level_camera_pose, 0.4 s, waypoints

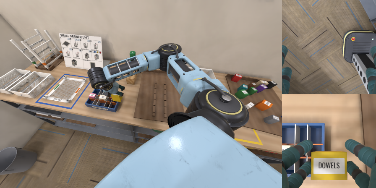R -151 461 369, 8 90 42, 98 0 -19, 44, tips 18 -30 131, 19 30 131, -19 32 131, -19 -32 131. L -533 258 -113, 0 100 0, 75 0 66, 112, tips 19 66 131, 19 -66 131, -19 -66 131, -19 66 131. Base. Head -41 53. Camera 1399, 0 80 60, 100 0 0
R462615342508590542598500481044t500500500i500500500m500500500r500500500 L367564222500600500575500566112t500500500i500500500m500500500r500500500 B500500500 E500500

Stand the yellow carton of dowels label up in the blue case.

Rm500462485r500539485 B511508500 E501500
